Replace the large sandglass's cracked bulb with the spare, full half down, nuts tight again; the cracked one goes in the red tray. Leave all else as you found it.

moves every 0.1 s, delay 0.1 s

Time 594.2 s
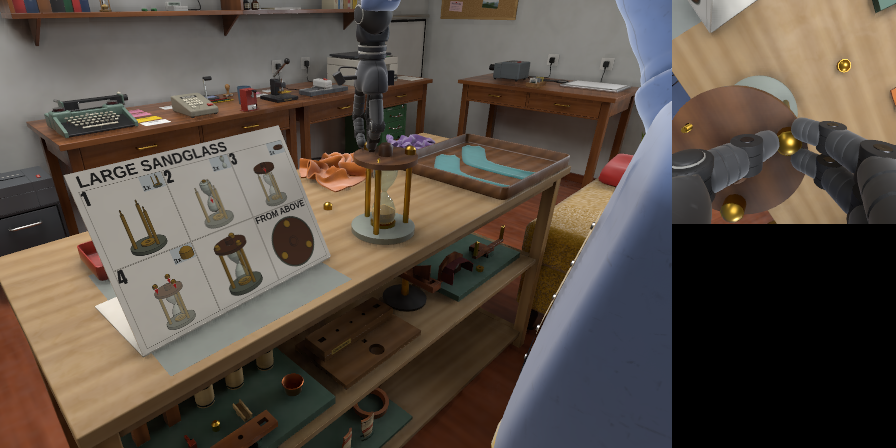C526 R521568504500600500482500598010t500484676i515516677m485518678e630451496

R499498498500523500500t500516492e500520521
R499498498500527500500t500515493i500489496m500486494
R499498498500532499500t500517492i500488496m500485494
R499498499500536499500t500519491i500486495m500484493
R499498499500537500500i500485494m500483493
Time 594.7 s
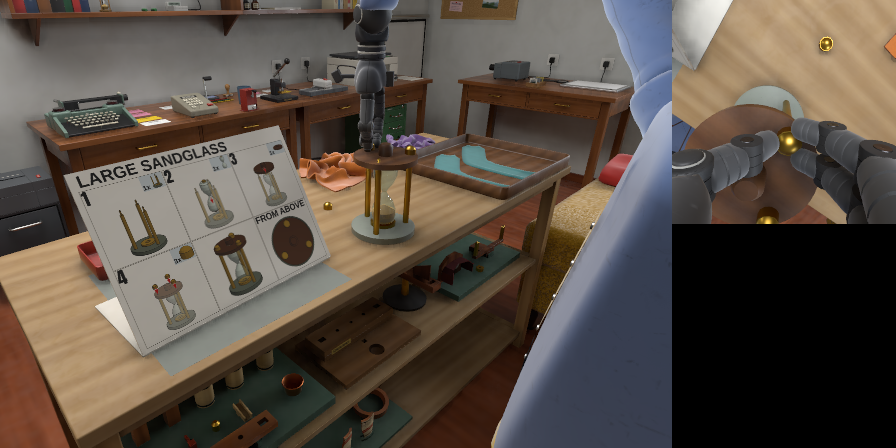C526 R521568504500600500527500596010t500484675i515516677m485517678e630459504

R500498499500537500500e500507507
R499498499500537500500i500486494m500484493e499500500
R499498499501537500500t500518491
R499498499501537500500
R500499499500536500500e499508507
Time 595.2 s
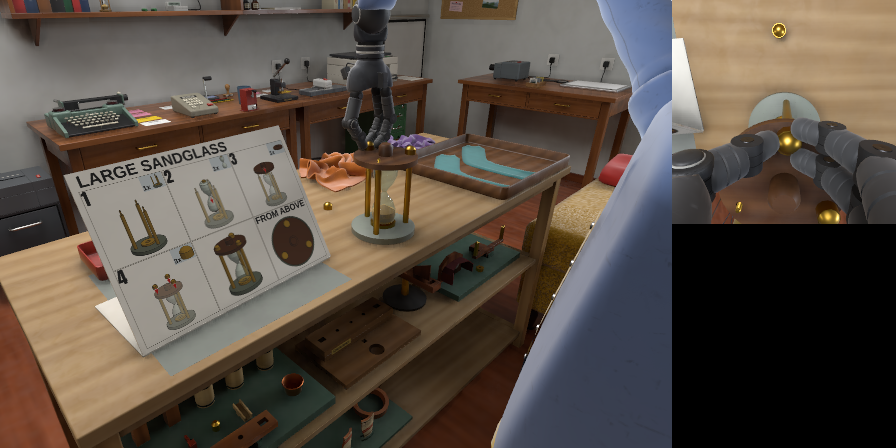C526 R520568504500600500583500556010t500484675i515515677m485517678e629461506

R500499499500537500500
R500499499500537500500
R500499499500537500500e499508507
R500499499500537500500
R500499499500537500500t500519491i500485494m500483493e499497497
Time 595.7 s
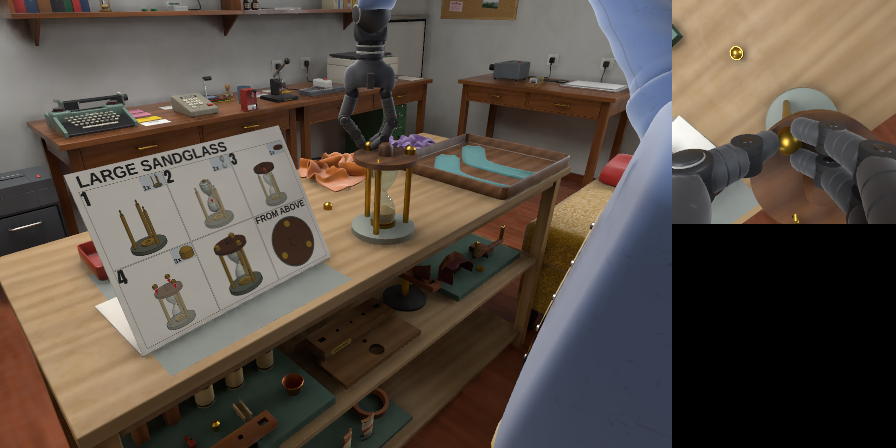C526 R520568505499600500600501491009t500484675i515515677m485517677e630465510

R500499499500536500500e499493494
R500499498500537500500
R500501499500538500500t500514494i500489496m500486494
R501501499500537500500t500511496i500492497m500489496e500509507
R500501498500537500500t500507497i500495498m500492497e500502502
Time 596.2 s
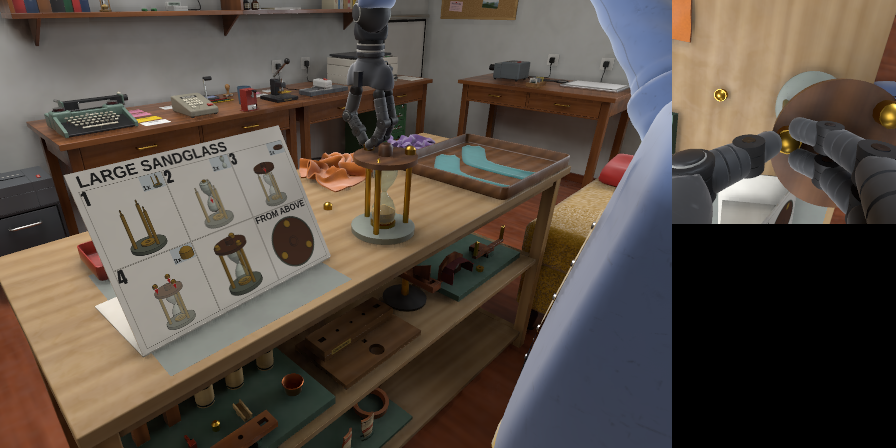C526 R521567505500600500571500430006t500486674i515514677m485515677e630465510

R501501498500537500500t500503499i500498499m500495498e501501501
R501501498500537500500t500500501i500501500m500498499
R501501499500537500500t500500501i500502501m500499500e501503502
R501501499500537500500t500501500e501495495
R501501498500537500500
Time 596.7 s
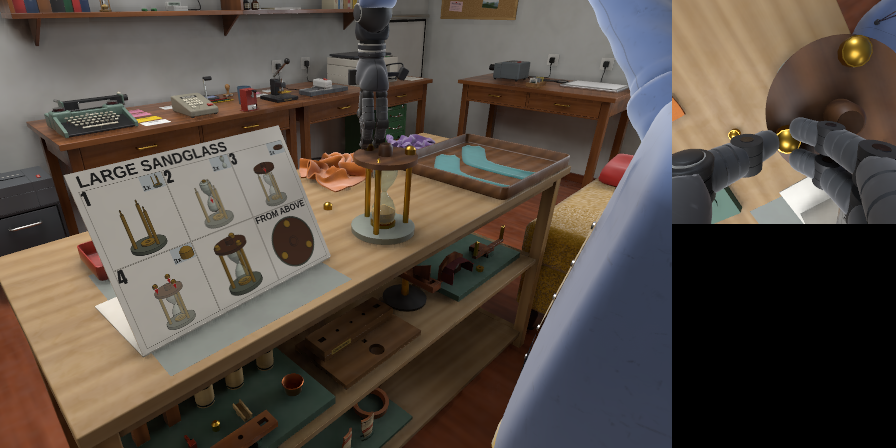C526 R521567506500600500511500401009t500484676i515515677m485516677e630465510

R501502498500534500500e500505504
R501502499500527500500
R500501498500518500500
R500501498500509500500
hold
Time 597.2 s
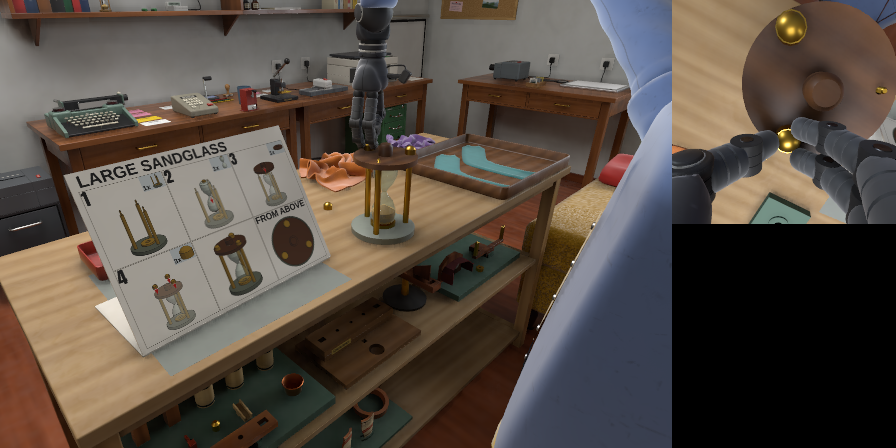C526 R522567505500600500457500410010t500484676i515515677m485517677e631465510

hold
Rt500501500m500498499
Rm500499500
Rt500499500m500501500
Rt500498500i500502500m500502500
Rt500497500i500504500m500503500
Rm500503500
Rt500498500
Rm500501500
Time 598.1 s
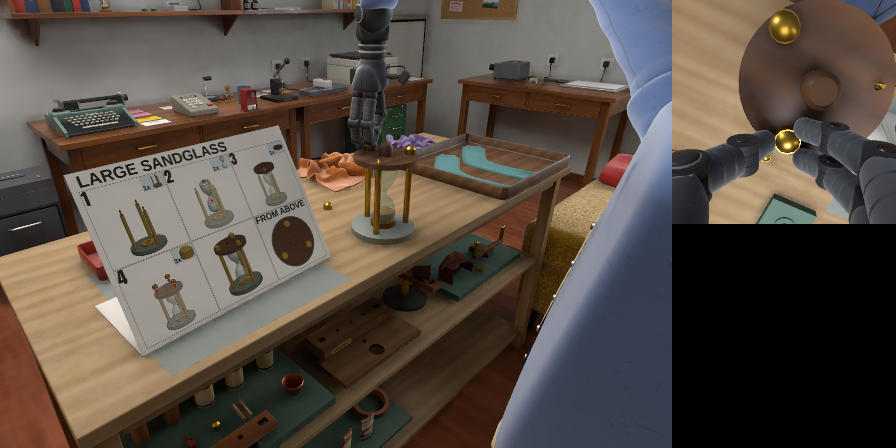C526 R522568505500600500455500411016t500481676i515518677m485520677e631465510

Ri500501500
Rm500499500
R500499499
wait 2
Rt500501501i500500501m500499501
Rt500503501i500497501m500496501
hold
Rt500501500i500501500m500499500
Rt500509496i500494497m500492497
Rt500521490i500485494m500484493
Rt500527486i500479491m500478490
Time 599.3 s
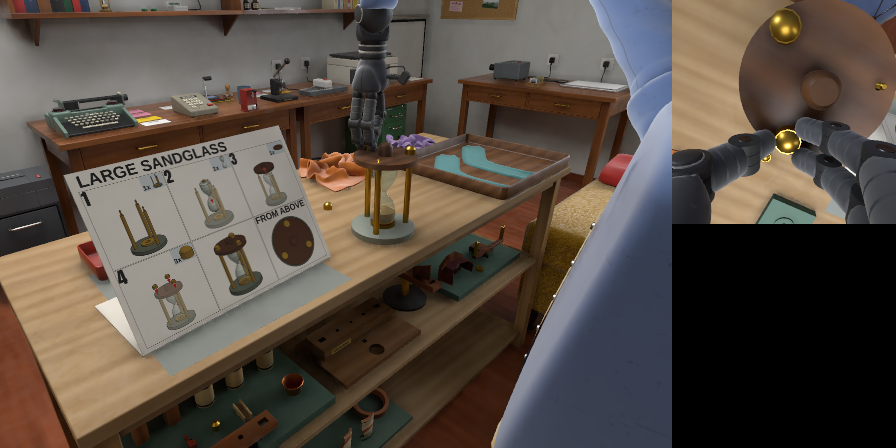C526 R522568505500600500455500410014t500482677i515519678m485518679e631465510

Rt500522490i500484494m500482492
Rt500523488i500483493m500480491
Rt500526486i500480491m500477489
Rt500527485i500479491m500476489
Rt500526486
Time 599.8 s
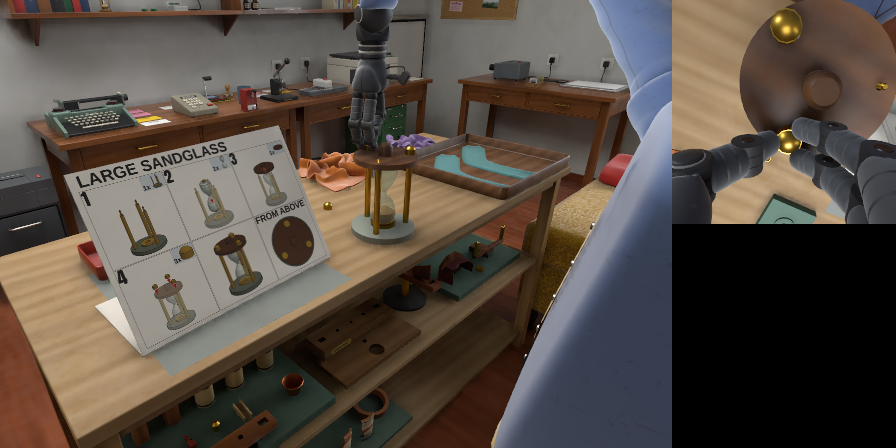C526 R522568505500600500456500410008t500485675i515516677m485516678e631465510

R501501498500506500500t500521490i500483493m500481492
R501501498500513500500t500518492i500486494m500484493
R501501498500516500500t500514494i500489496m500487495e500504503
R501501498500517500500t500511496i500492497m500490496e500497498
R501501498500518500500t500507497i500495498m500493497e500492493
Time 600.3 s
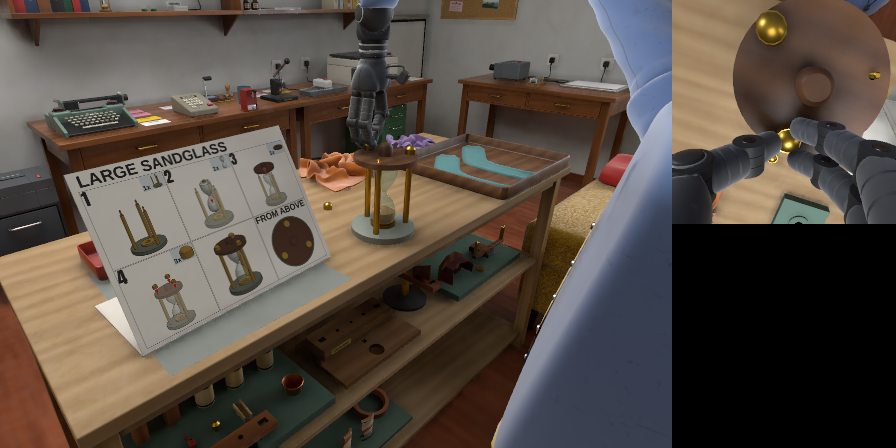C526 R522567505500600500443500418006t500486674i515514676m485514677e631466511

R501501498500518500500t500504499i500498499m500495498
R501501498500512500500t500501500i500501500m500498499
Rt500500501i500502501m500499500
Ri500502501
Rt500501500
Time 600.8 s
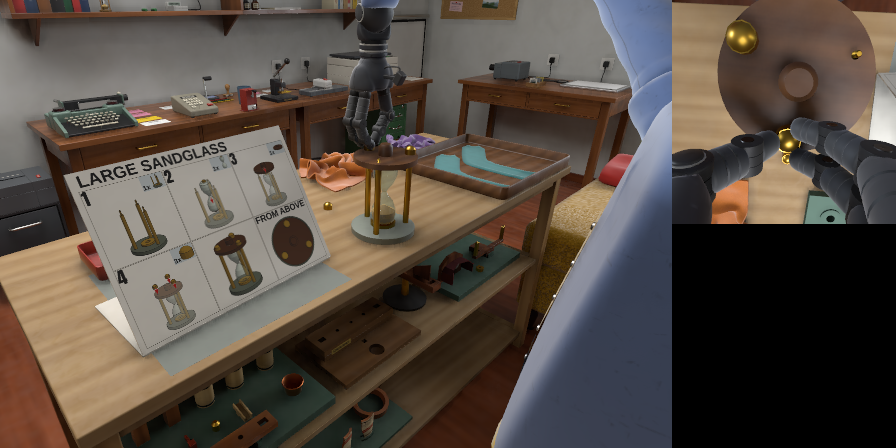C526 R522567505500600501426500433009t500485675i515515676m485516677e631463509

R501502498500501499500m500497499e499500500
R501502498500507499500
R501501498500513500500
R501502498500517500500
R501502498500518500500
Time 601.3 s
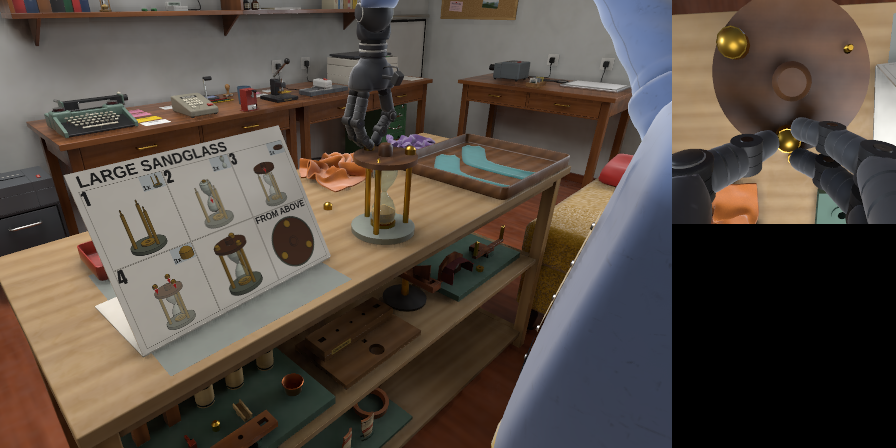C526 R522567505500600501418500443010t500484676i515515677m485517678e631463509

R500502498500518500500e501505504
R500502498500517500500
R500501499500512500500
Rt500503499i500501501
hold
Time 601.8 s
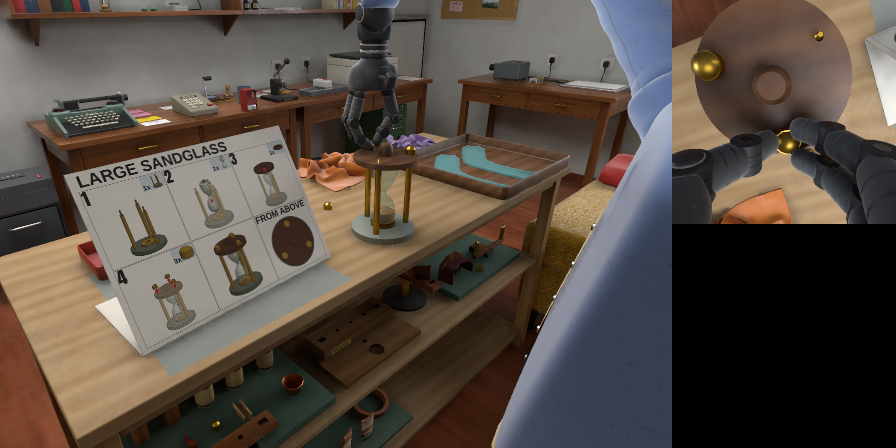C526 R522567504500600500406500466010t500484676i515514676m485517678e631465510

hold
Rt500502499m500498499
Rt500501500i500501500m500499500
Rt500499500m500501500
Rt500497500i500503500m500503500
Rt500497500i500504500
R500501499
Ri500503501m500502500
hold
Ri500501501
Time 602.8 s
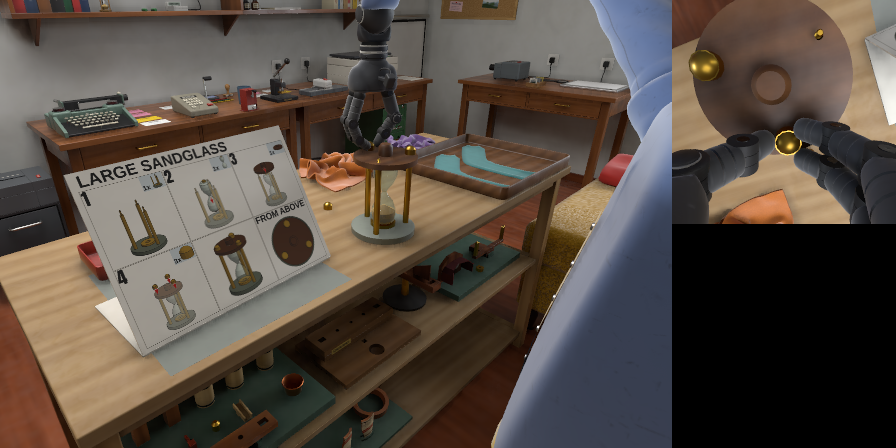C526 R522568505500600500406500466017t500480676i515518676m485521678e631465510

Rm500499500
hold
Rt500503501i500498502m500496501
Ri500497501
Rt500504500i500496500m500499500
Rt500508496i500494497m500493497
Rt500519490i500485493m500484493
Rt500528484i500477489m500477489
